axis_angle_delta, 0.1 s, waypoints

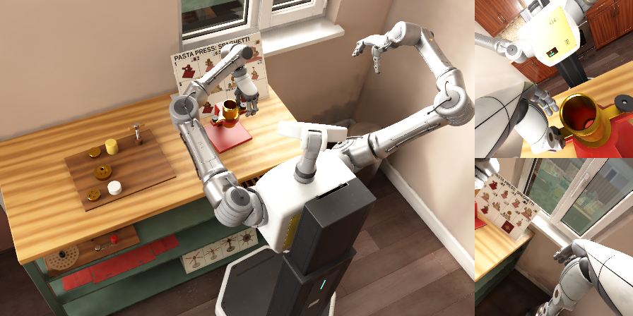R 385 -543 348, 0 0 -100, 100 0 0, 104, tips 9 -10 133, 25 112 135, 7 113 135, -11 113 131. L 538 -87 160, 0 0 -100, 98 18 0, 47, tips 13 -16 134, 26 -80 135, 7 -80 135, -11 -43 71. Base. Camera -575 711 1554, 51 -36 -78, -51 -86 6

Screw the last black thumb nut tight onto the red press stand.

right position: -0.1 -0.1 0.0; rotation: -0.54 -0.83 0.14 0.1
left position: 1.6 -3.3 0.0; rotation: 0.01 0.21 0.98 2.5; gripper: 4.2; thumb: 0.1 -0.6 0.0; index: 0.0 0.0 0.0; middle: 0.0 0.0 0.0; ring: 0.0 0.0 0.0
base: 0.0 0.0 0.0
